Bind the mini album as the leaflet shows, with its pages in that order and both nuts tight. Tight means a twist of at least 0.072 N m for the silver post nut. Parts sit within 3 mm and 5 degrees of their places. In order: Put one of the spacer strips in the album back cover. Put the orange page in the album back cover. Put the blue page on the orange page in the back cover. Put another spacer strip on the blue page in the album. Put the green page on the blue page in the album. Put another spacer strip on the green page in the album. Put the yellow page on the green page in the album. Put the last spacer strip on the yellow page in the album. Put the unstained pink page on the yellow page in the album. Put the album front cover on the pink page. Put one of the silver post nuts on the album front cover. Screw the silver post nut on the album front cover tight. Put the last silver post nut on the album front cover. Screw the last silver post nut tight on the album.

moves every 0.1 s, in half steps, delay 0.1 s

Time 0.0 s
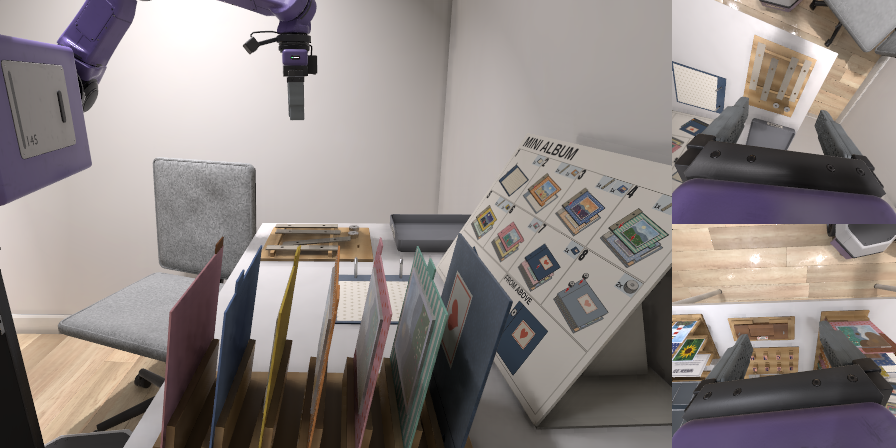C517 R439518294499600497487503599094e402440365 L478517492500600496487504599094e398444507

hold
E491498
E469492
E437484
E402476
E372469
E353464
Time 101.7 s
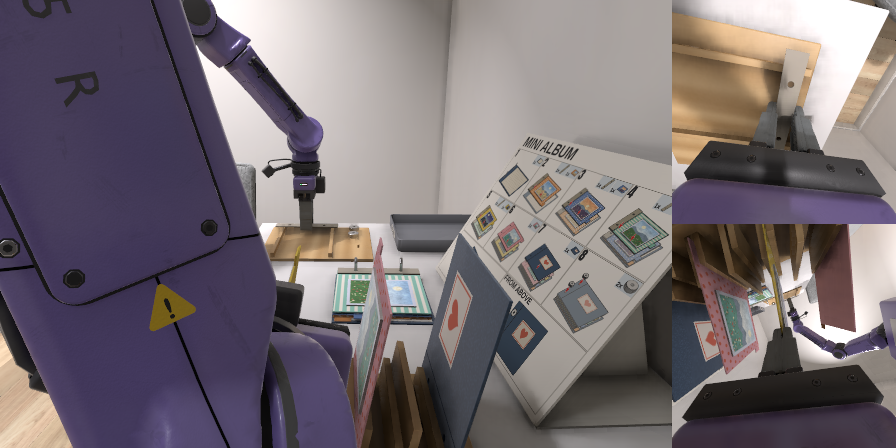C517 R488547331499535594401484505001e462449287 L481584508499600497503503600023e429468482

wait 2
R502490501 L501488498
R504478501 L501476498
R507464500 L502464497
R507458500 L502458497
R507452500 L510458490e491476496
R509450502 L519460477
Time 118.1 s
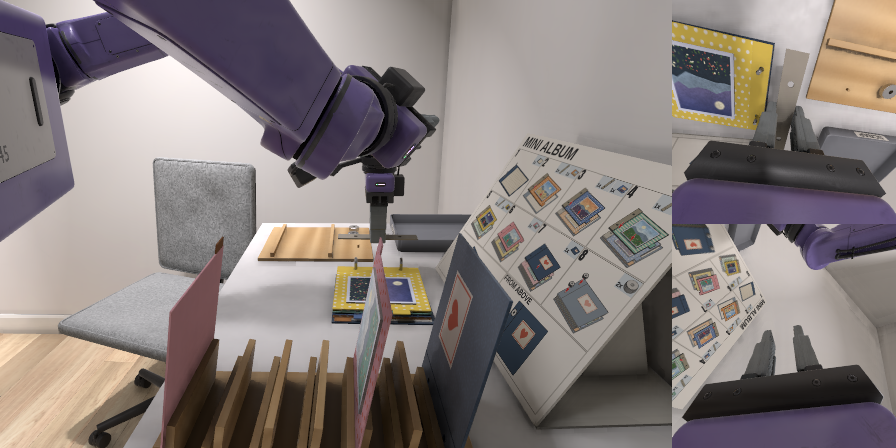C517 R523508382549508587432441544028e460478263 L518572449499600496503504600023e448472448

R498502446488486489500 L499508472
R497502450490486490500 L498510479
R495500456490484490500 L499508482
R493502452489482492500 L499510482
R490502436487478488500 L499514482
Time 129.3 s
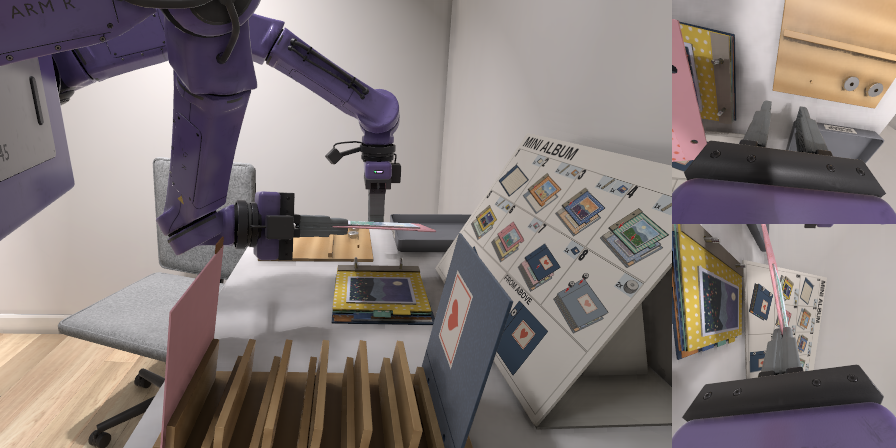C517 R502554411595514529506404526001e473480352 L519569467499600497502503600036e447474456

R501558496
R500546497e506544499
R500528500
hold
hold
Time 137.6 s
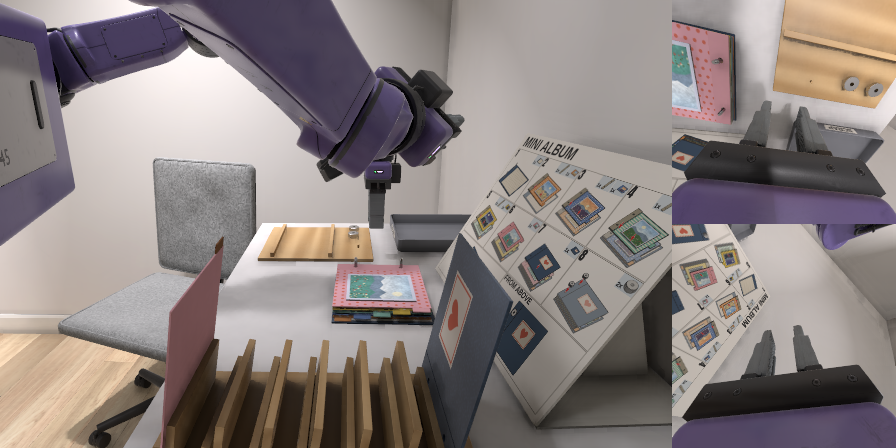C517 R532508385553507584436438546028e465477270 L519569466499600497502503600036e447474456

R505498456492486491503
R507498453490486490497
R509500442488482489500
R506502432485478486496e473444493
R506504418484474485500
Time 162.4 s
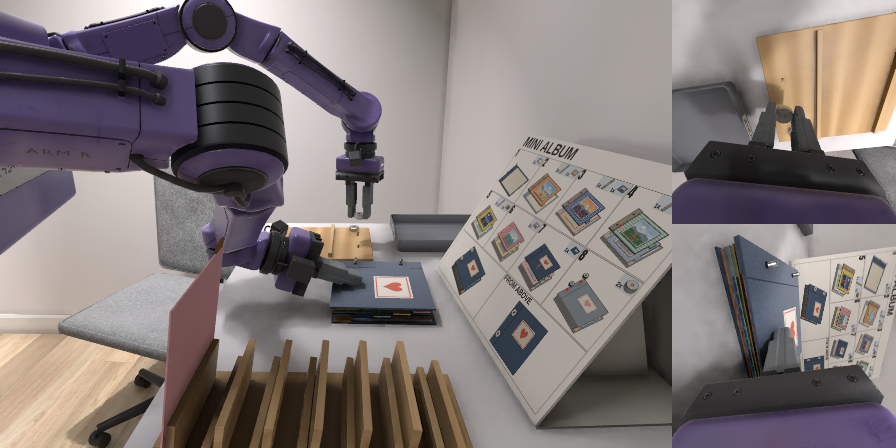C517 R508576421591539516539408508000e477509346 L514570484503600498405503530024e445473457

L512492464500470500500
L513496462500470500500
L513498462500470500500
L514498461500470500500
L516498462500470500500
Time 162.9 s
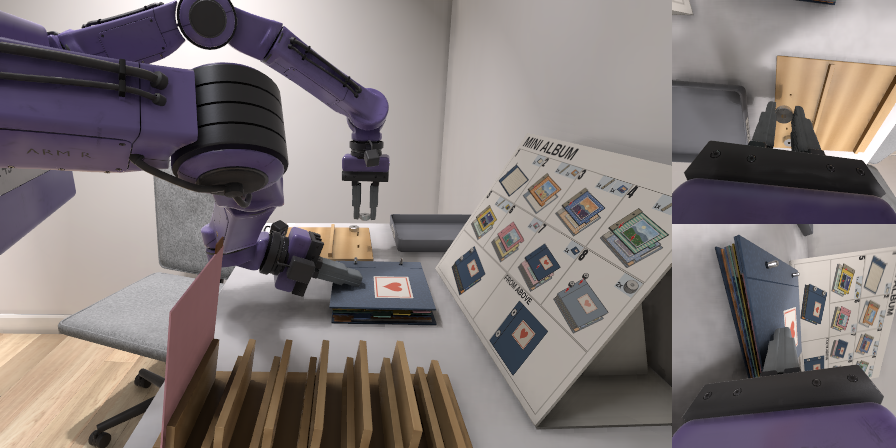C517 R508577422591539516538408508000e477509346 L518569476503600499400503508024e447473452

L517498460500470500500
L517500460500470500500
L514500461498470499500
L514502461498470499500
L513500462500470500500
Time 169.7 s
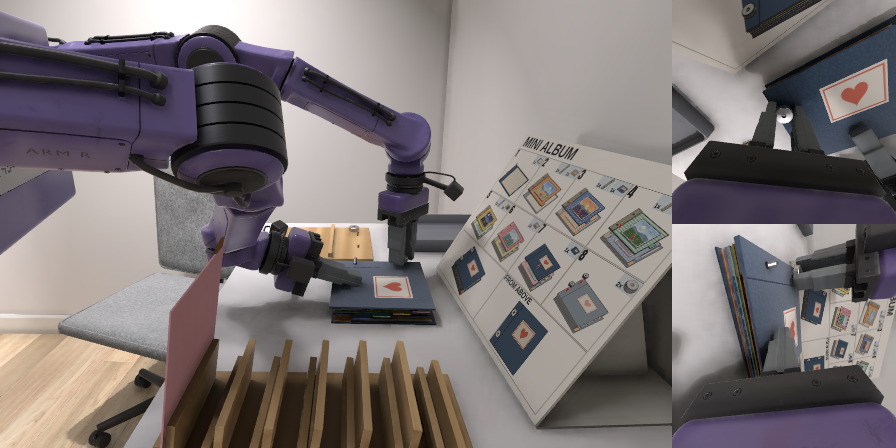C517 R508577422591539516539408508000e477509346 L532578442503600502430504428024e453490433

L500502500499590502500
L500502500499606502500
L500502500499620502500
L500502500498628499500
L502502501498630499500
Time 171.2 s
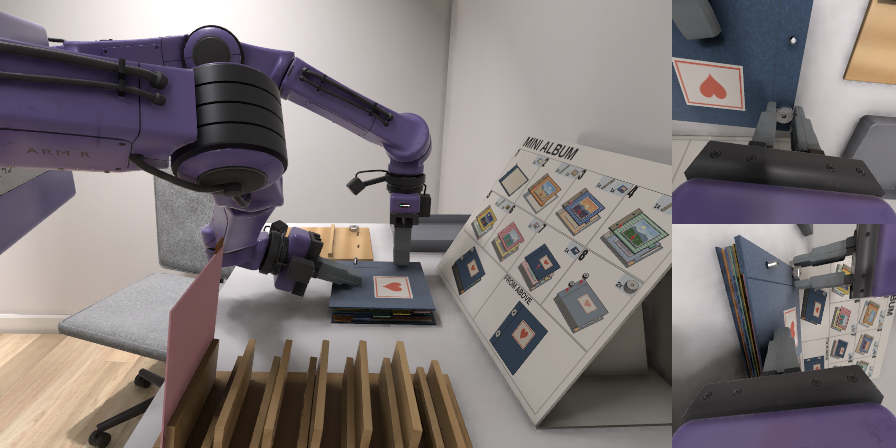C517 R508576422591539516539408508000e477509346 L528578440497600497530503595024e453490441

L500502500500630500500
L500502500499630502500
L501502498499632502500
L501500498499632502500
L501500498500632500500
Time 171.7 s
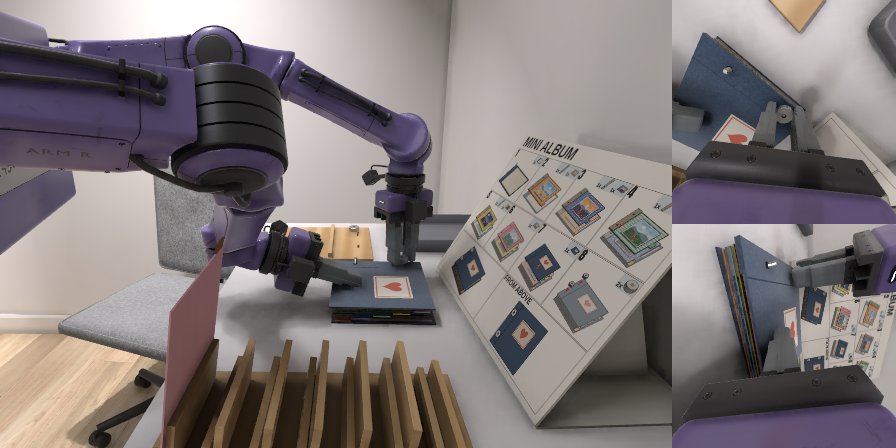C517 R508576422591539516539408508000e477509346 L528578442496600500595504530024e452491444

L498500499498630499500
L498500499498630499500
L498500499499630502500
L498500499499630502500
L498500499499628502500
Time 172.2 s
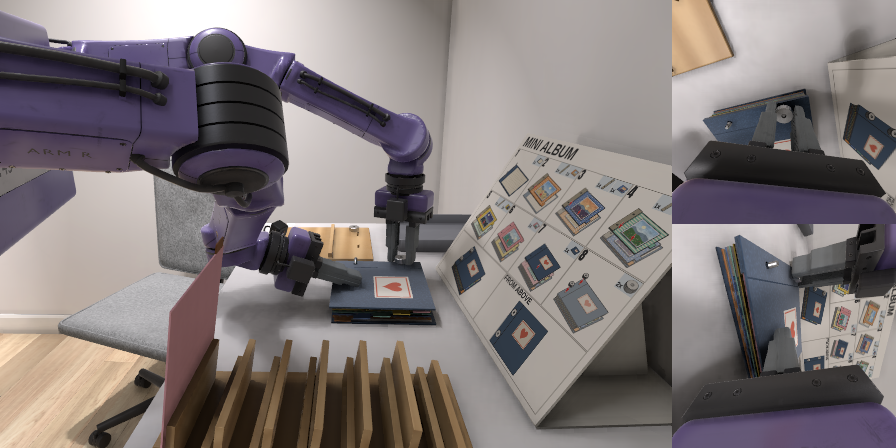C517 R508577422591539516539408508000e477509346 L529578443498600503578504438024e452492447

L498500499500622500500
L500500500500610500500
L500500500500588500500
L500500500499566502500
L500500500499538502500
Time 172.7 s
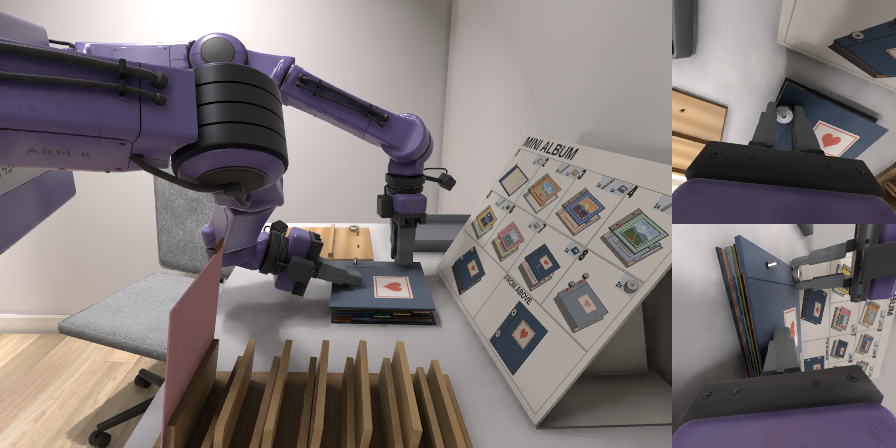C517 R508576422591539516539408508000e477509346 L531578443501600504509504400024e452493449

hold
hold
hold
L500500500500500500515
L500500500500500500508
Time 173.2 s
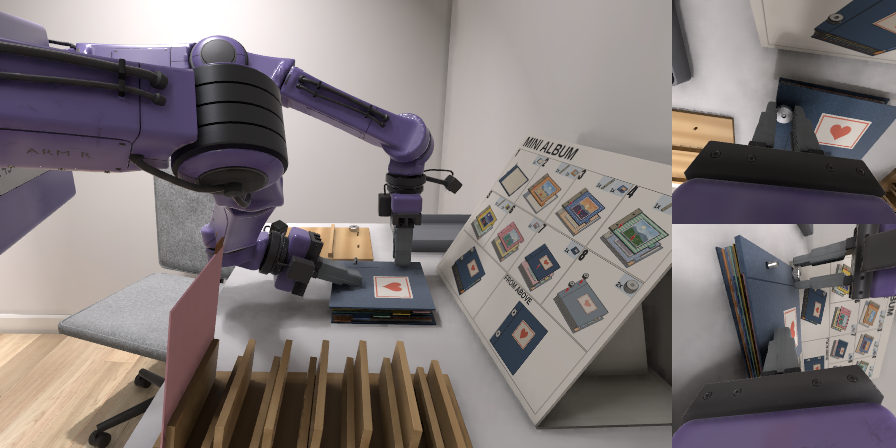C517 R508576422591539516539408508000e477509346 L531578443500600504497504400024e452494449

hold
L500500500500500500495
L500500500500498500500
L500500500500478500500
L498500499500454500500
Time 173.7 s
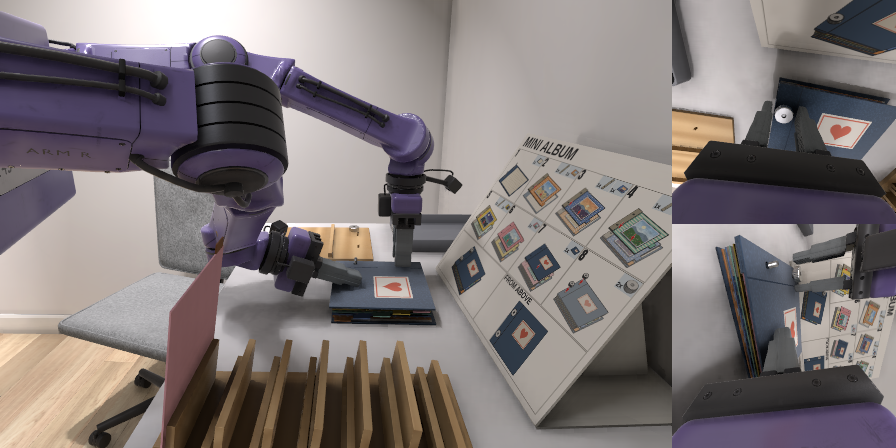C517 R508577422591539516539408508000e477509346 L531578443500600504498504400034e452493449

L498500499500418500500
L498500499500390500500
L500500500500372500500
L502500501501368498503
L502500501501366498500
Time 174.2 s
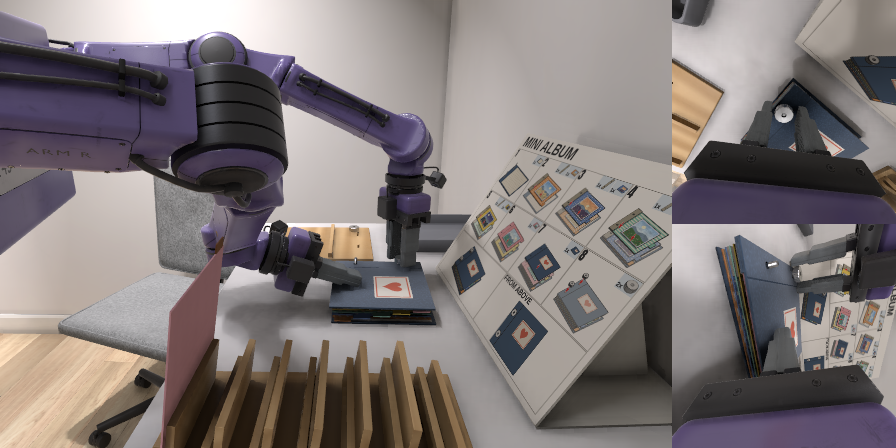C517 R508577422591539516539408508000e477509346 L530578443498600503562504421034e452492447

L500498500500366500495
L500500500500366500500
L500500500500366500500
L500500500502366501500
L500500500500366500500
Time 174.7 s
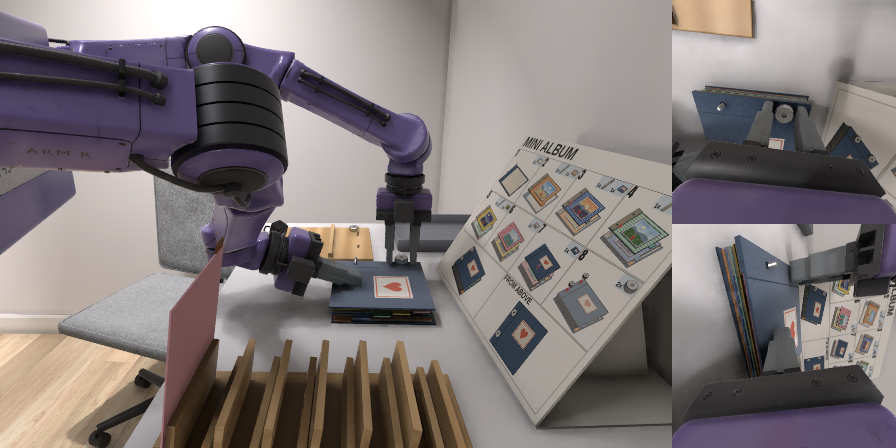C517 R508577422591539516539408508000e477509346 L528578442496600501600504509032e452490444

L500500500500366500500
L500500500500366500500
L500500500500366500500
L500500500500366500500
L500500500500366500500
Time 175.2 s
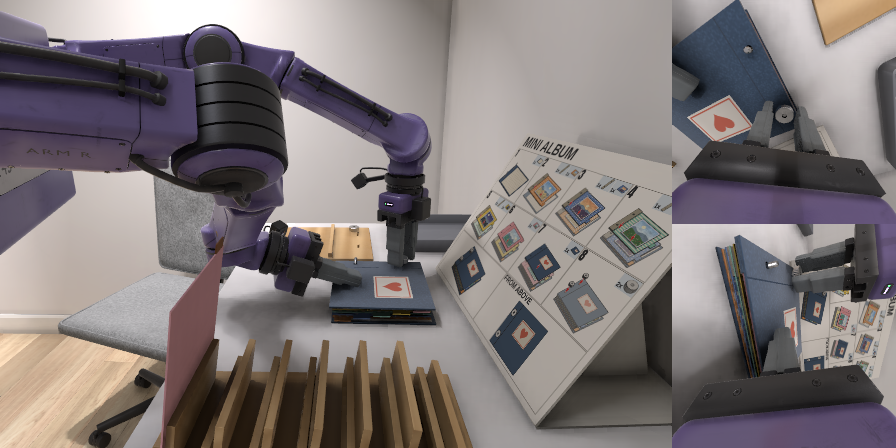C517 R508577422591539516539408508000e477509346 L528578441498600497547503588032e453489440

L500500500500366500500
L500500500500366500500
L500500500500366500500
L500500500500366500500
L500500500500366500500
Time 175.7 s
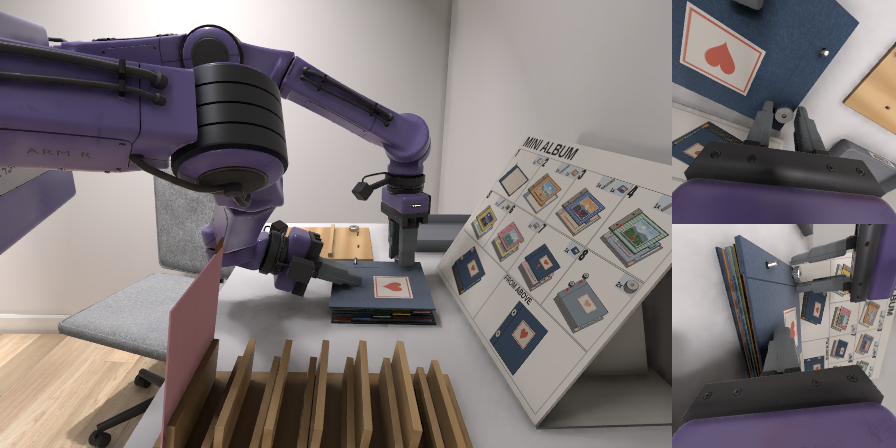C517 R508577422591539516539408508000e477509346 L530578440501600497452503587032e453489437

L500500500500366500500
L500500500500366500500
L500500500500366500500
L500500500500366500500
L500500500500366500500
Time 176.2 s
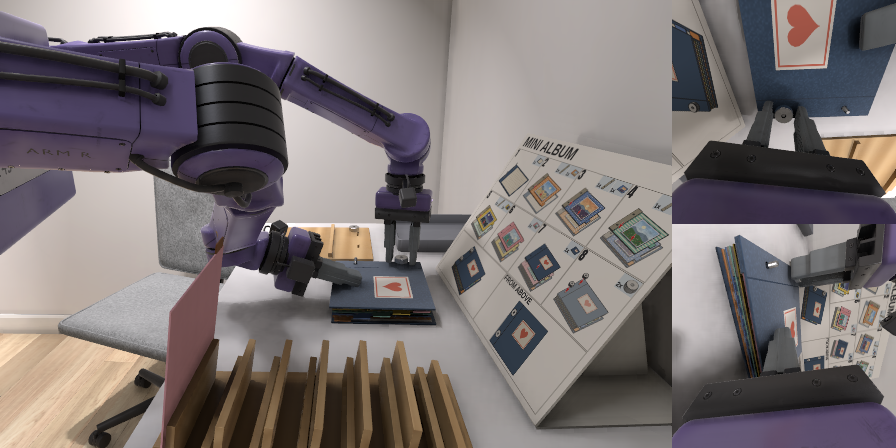C517 R508577422591539516539408508000e477509346 L531578440503600499400503507032e453490435

L500500503500368500500
L500500500500382500500
L500500500500402500500
L500500500500430500500
L502500501500454500500
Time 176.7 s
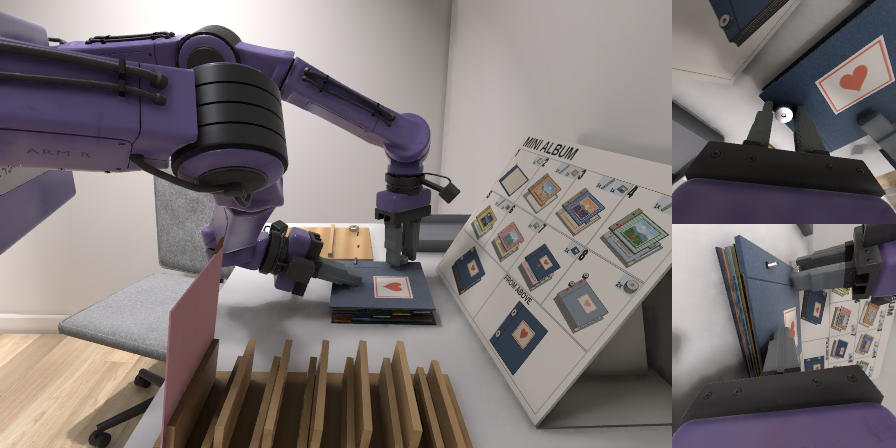C517 R508577422591539516539408508000e477509346 L532578442503600502430503428032e453490433

L500500500500476500500
hold
L500500500
L500500500500500500495
hold
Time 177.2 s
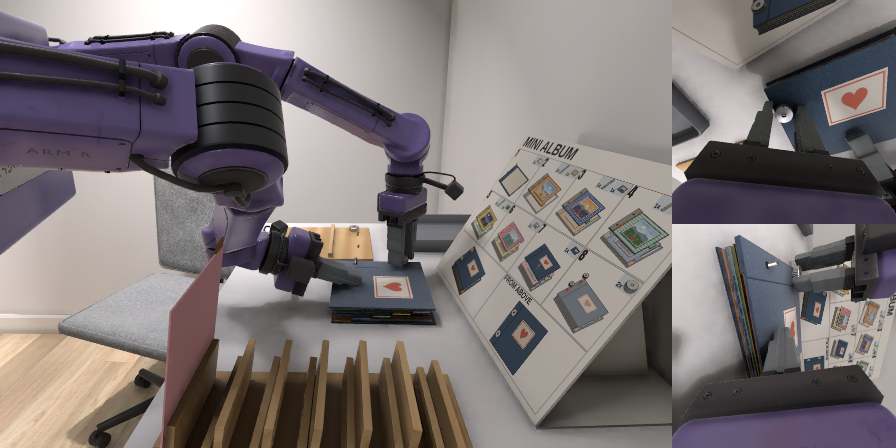C517 R508576422591539516539408508000e477509346 L532578442502600502442503418030e453490433

L500500500500500500495
hold
L501500498500500500495
hold
L501500498500504500500
L500500500500522500500
L500500500500548500500
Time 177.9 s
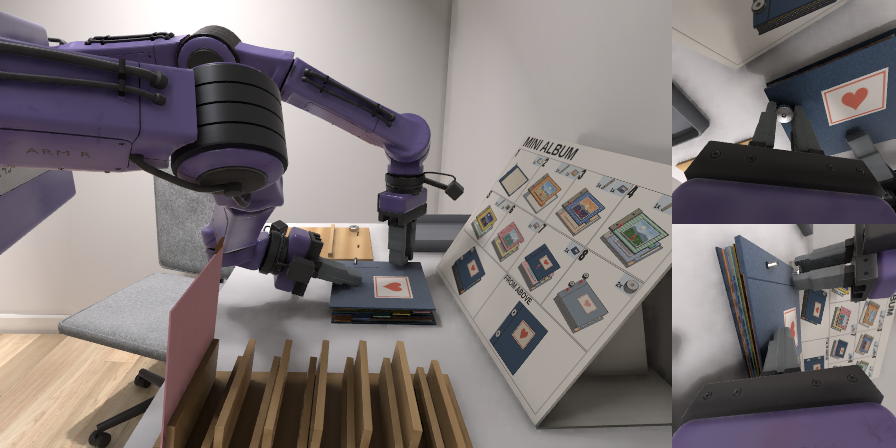C517 R508576422591539516539408508000e477509346 L532578442502600502441503419024e453490433

L500500500500582500500
L501500498500608500500
L501500498500624500500
L501500498500628500500
L500500497500630500500
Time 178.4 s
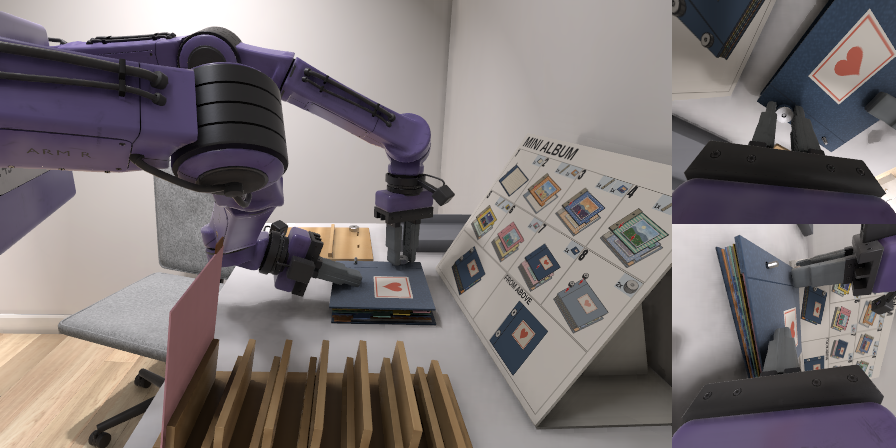C517 R508577422591539516539408508000e477509346 L532578441503600500404503474024e453490434

L498500499500630500500
L498500499499632502500
L498500499499632502500
L498500499499632502500
L498500499499630502500
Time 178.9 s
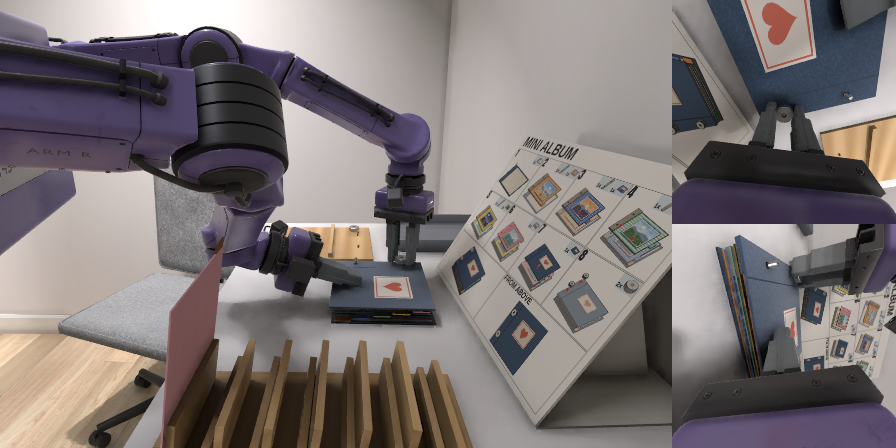C517 R508577422591539516539408508000e477509346 L531578440502600498424503565024e453489437

L498500499499630502500
L497500500499630502500
L497500500499632502500
L497500500499632502500
L497500500499632502500
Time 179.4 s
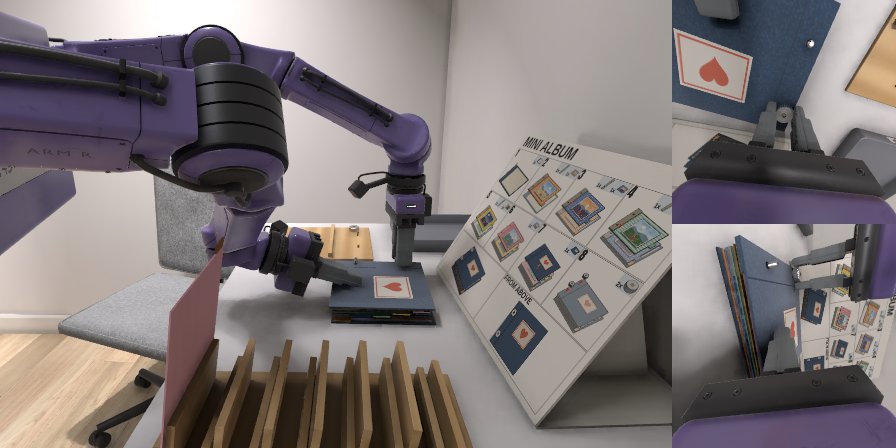C517 R508577422591539516539408508000e477509346 L529578440499600497510503599024e453489440

L497500500499630502500
L497500500499630502500
L499498502500630500500
L500500500500632500500
L500500500500632500500
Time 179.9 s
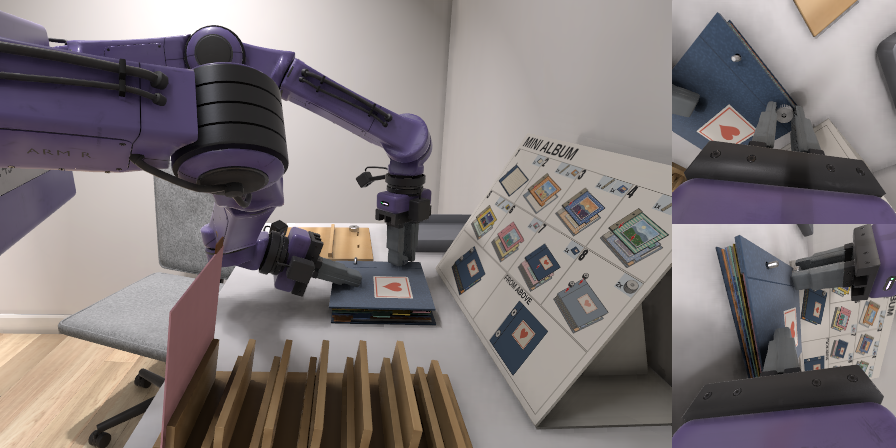C517 R508577422591539516539408508000e477509346 L528579442496600499588504548024e452490444

L500500500500632500500
L500500500499630502500
L500500500499630502500
L500500500499630502500
L500500500500632500500
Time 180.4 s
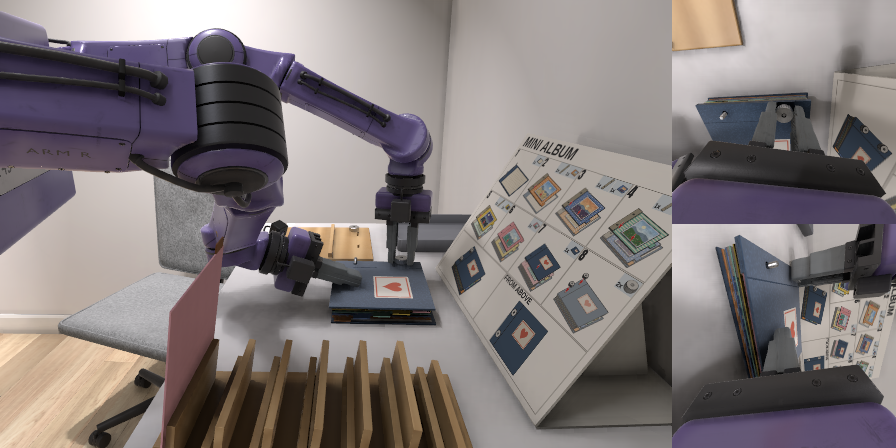C517 R508576422591539516539408508000e477509346 L529579443497600502589504455024e452492447

L500500500500630500500
L500500500500622500500
L500500500500608500500
L500500500498588499500
L500500500498566499500
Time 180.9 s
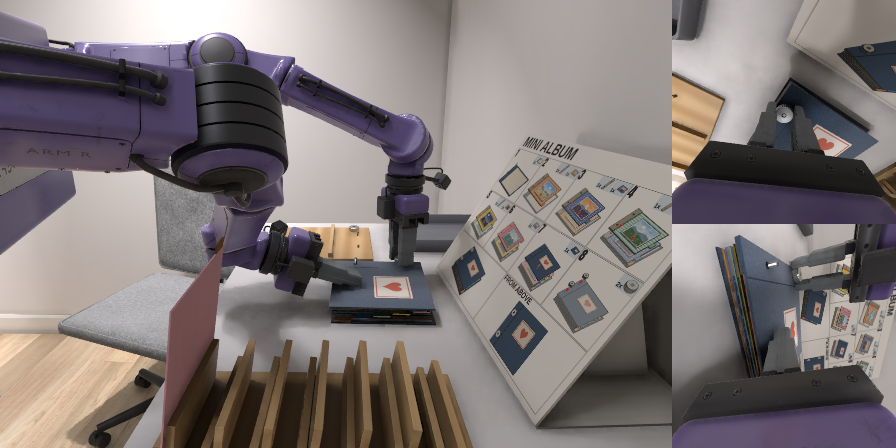C517 R508577422591539516539408508000e477509346 L531579443500600504520504402024e452493449

L500500500499538502500
L500500500499518502500
hold
hold
hold
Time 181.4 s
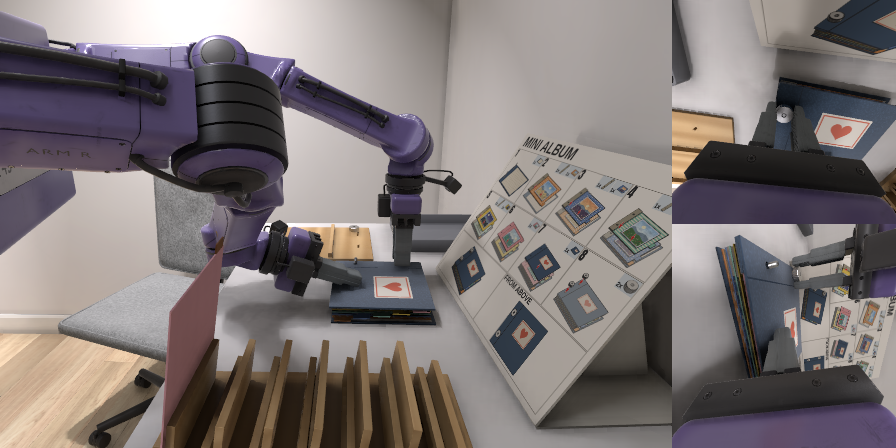C517 R508576422591539516539408508000e477509346 L531579443500600504496504400024e452493449

L500500500500500500515
L500500500500500500508
hold
hold
L500500500500488500500
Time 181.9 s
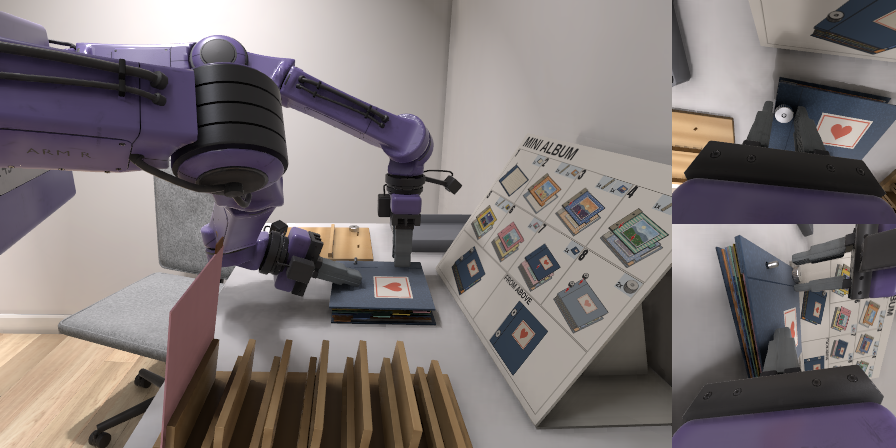C517 R508577422591539516539408508000e477509346 L531579443500600504496504400032e452493449

L500500500500466500500
L500500500500434500500
L501500498500402500500
L501500498500380500500
L501498498501370498500
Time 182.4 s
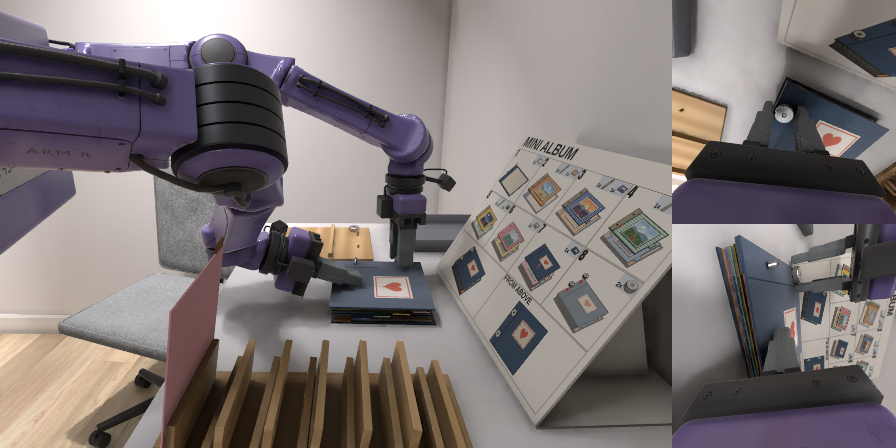C517 R508577422591539516539408508000e477509346 L530579443499600504536504407032e452493448

L500498500501368498500
L500498500500366500500
L501500498500366500500
L500500500500366500500
L500500500502366501500
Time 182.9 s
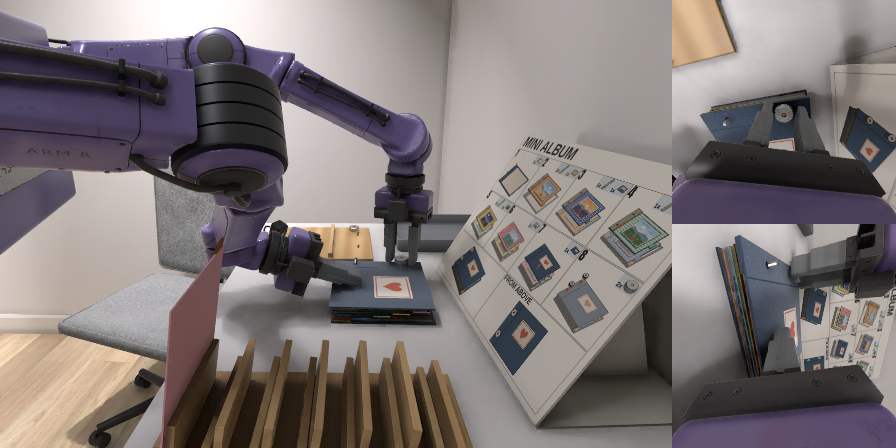C517 R508577422591539516539408508000e477509346 L529578443497600502598504479032e452491445

L499500502500366500500
L500500500500366500500
L500500500500366500500
L500500500500366500500
L500500500500366500500
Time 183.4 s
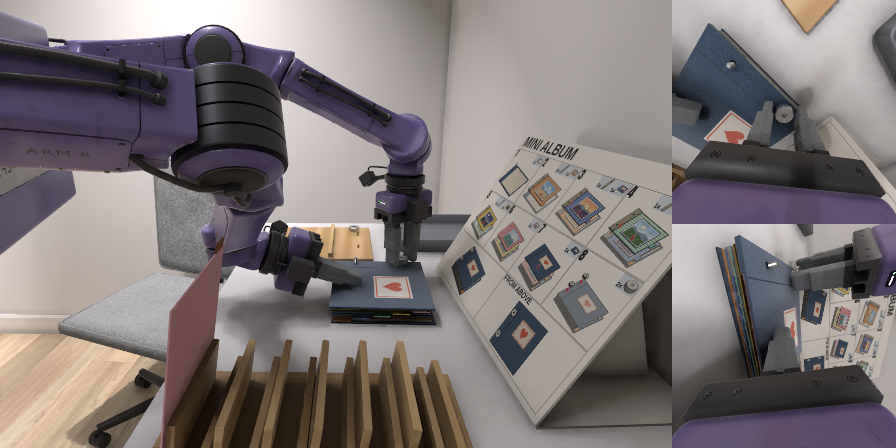C517 R508577422591539516539408508000e477509346 L528578441497600498571504570032e453490441

L500500500500366500500
L500500500500366500500
L500500500500366500500
L502500501500366500500
L500500500500366500500
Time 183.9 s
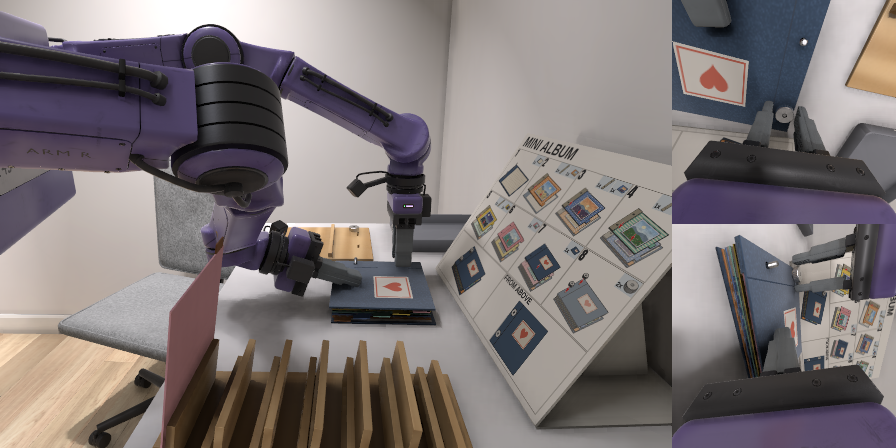C517 R508577422591539516539408508000e477509346 L529578440500600496480504598032e453489438

L500500500500366500500
L500500500500366500500
L500500500500366500500
L500500500500366500500
L500502500500366500500
